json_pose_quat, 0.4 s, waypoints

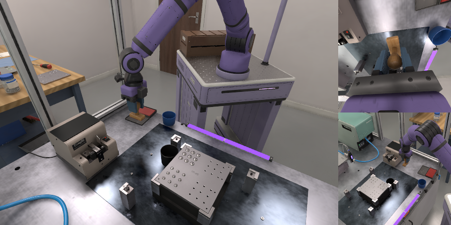R 553 -647 174, 1 0 -100, -75 66 -1, 30. Camera 1199 -633 573, -81 15 -56, 18 98 1
{"arm": {"position": [0.553, -0.647, 0.174], "rotation": [0.002, -0.411, 0.912, -0.002], "gripper": 0.030}}

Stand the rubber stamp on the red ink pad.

{"arm": {"position": [0.401, -0.620, 0.159], "rotation": [0.003, -0.426, 0.905, 0.002], "gripper": 0.023}}
